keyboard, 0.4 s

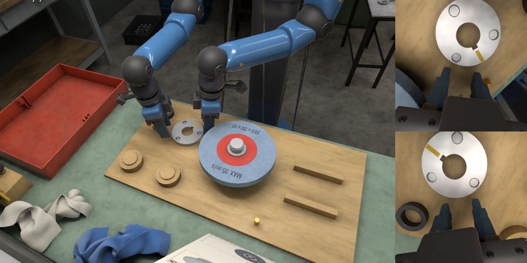R -165 628 556, 12 99 1, 3 0 -100, 36. L -33 627 560, -12 99 0, -3 0 100, 36. Base. Camera 1526, -8 76 65, 99 10 0

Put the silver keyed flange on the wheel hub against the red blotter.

R> d12 f18 L> a11 f20 s1
